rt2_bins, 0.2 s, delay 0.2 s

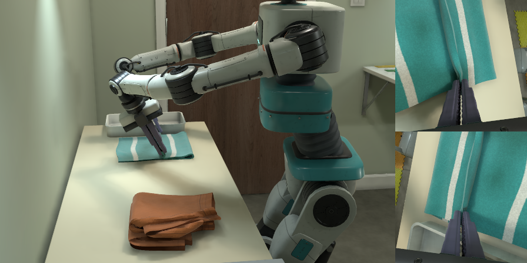R 484 -268 795, -46 4 -89, 87 24 -44, 4. L 444 -63 794, -41 -22 -89, -89 -11 44, 4. Base. Camera 230 1459 1344, 6 -95 -30, -100 -6 0

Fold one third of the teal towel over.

0 128 128 128 128 128 128 250 128 128 128 128 128 128 249 128 128 128
